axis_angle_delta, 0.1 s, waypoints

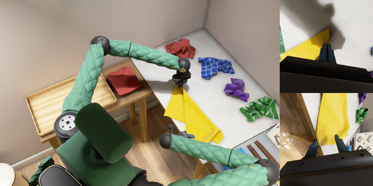R 580 -97 30, 70 -26 -66, 63 -22 75, 51. L 845 176 51, 0 0 -100, 94 -34 0, 3. Base. Camera -148 -445 1620, 40 41 -82, 67 -74 -4

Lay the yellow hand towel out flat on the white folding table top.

right position: -0.7 0.2 -0.8; rotation: 0.32 -0.95 0.02 0.1; gripper: 2.5
left position: 0.0 0.0 0.0; rotation: -0.30 0.91 -0.30 0.3; gripper: 0.0
base: 0.0 0.0 0.0
